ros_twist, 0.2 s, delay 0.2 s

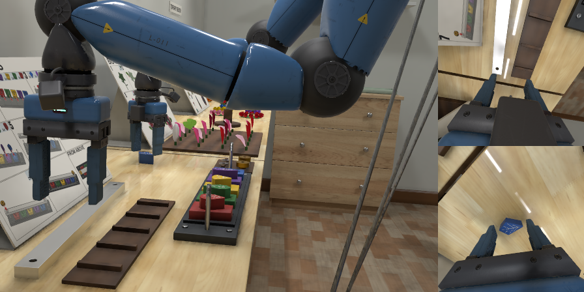R 590 -379 759, -1 1 -100, -89 46 1, 64. L 521 263 830, 0 0 -100, -100 -3 0, 62. Camera 264 846 1016, 11 -98 -19, -99 -12 5

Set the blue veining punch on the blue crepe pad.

right_twist: {linear: {x: 0.002, y: 0.000, z: -0.019}, angular: {x: 0.00, y: 0.00, z: 0.00}}
right_gripper: {position: 0.060}
left_twist: {linear: {x: 0.000, y: 0.000, z: 0.000}, angular: {x: 0.00, y: 0.00, z: 0.00}}
left_gripper: {position: 0.062}
